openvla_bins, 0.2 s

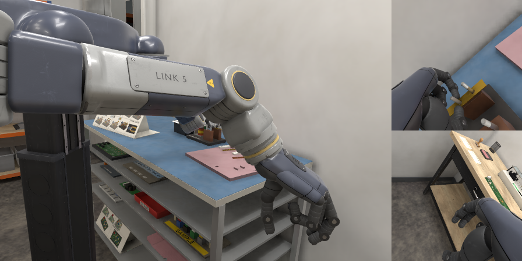R 152 156 431, -3 97 24, 98 8 -19, 49, tips 15 14 125, 24 79 126, 6 78 125, -10 40 66, -21 40 60. L 102 -13 1494, 6 94 33, -84 23 -50, 4, tips 19 -33 107, 22 -59 109, 6 -45 63, -11 -43 56, -22 -42 51. Base. Camera 428, 4 -97 -25

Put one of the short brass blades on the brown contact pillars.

128 128 128 128 128 128 131 128 128 128 128 128 128 128 128 128 128 128 128 128 128 128 128 128 128 128 128 128 0 128 129 129 128 128 128 128 128 128 128 128 128 128 128 128 128 128 128
